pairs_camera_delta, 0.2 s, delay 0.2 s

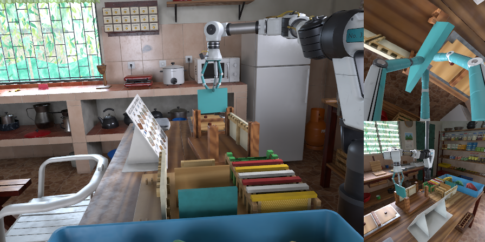R 160 -161 1383, 2 96 28, -17 -27 95, 20, tips 0 -7 199, 18 13 199, -18 12 199. Base. Camera 496, -4 -96 -26

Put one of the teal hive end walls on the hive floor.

position x=+2 y=+24 z=+6 rotation rx=+0.1 ry=-0.1 rz=+0.1 grip=-15 thumb thumb_x=+0 thumb_y=+18 thumb_z=-7 index index_x=-3 index_y=-14 index_z=-3 middle middle_x=+3 middle_y=-13 middle_z=-3 | base forward=+0 left=+0 turn_left=+0.0
